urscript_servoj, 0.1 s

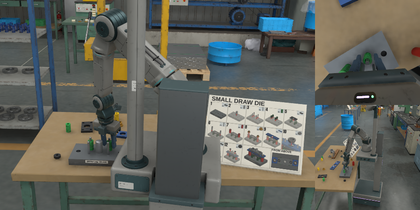R joints -76 45 -16 124 8 11 75, 289 342 60, 17 -5 -98, -31 -95 0, 39. Torso joints 615. Base. Camera -1068 -55 809, 92 13 -37, 15 -99 3
servoj([-1.3196, 0.7877, -0.2836, 2.1609, 0.1319, 0.1884, 1.3030])
rq_move(165)
set_torso([0.615])
set_base([0.000, 0.000, 0.0000])

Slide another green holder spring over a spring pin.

rq_move(177)
set_base([0.000, 0.000, 0.0002])
